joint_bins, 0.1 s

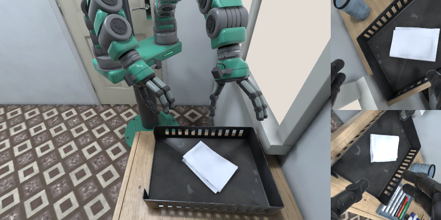R joints 33 4 -19 29 98 15 -90, 669 -365 989, 66 5 -75, 75 5 66, 50, tips 0 -35 146, 12 32 147, -12 33 147. L joints -39 20 7 7 -3 19 28, 825 -232 982, 47 -30 -83, -88 -11 -46, 126, tips 0 72 146, 12 -71 146, -12 -71 147. Camera 963 -591 1326, -57 46 -68, 68 73 -7

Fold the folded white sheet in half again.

135 125 123 126 118 133 146 169 128 123 128 128 133 128 128 132 128 129 125 128 130 125 130 129 254 128 128 128 128 128 128 128 128 128
